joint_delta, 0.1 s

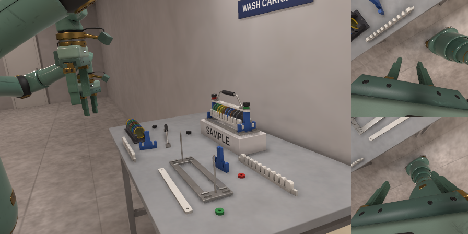R joints 126 17 -92 108 -94 107 -104, 350 -18 339, 0 0 -100, -34 -94 0, 110. L joints 65 68 -45 111 138 -139 42, 419 381 215, 0 1 -100, -75 -66 -1, 40. Torso joints 358. Base. Camera 272 -734 434, 41 88 -24, 89 -44 -8

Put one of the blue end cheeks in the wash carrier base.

R490518496517490497665500 L495455450541436553644500 B500500500
